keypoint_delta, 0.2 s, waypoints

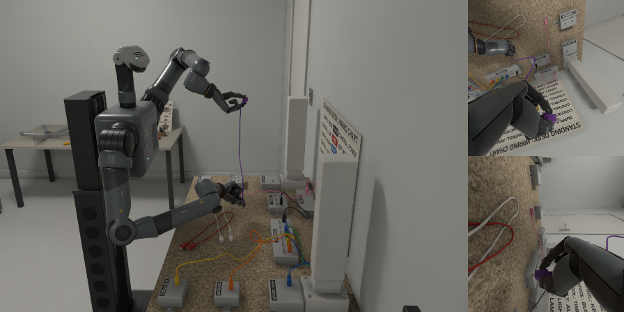R 31 713 1427, 78 62 11, 2 -20 98, 2, tips 14 33 123, 24 57 124, 6 45 63, -14 43 57. L 36 305 1545, 96 -10 27, -14 -98 14, 3, tips 14 -33 123, 24 -58 125, 6 -45 64, -14 -43 56. Base. Camera 808, 0 34 94, 100 0 0

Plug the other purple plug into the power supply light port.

R500500500500499505500501496t505518494i499483493m500500500r500500500 L500504519501531506498522502t503490497i499510497m500500500r500500500 B500500500
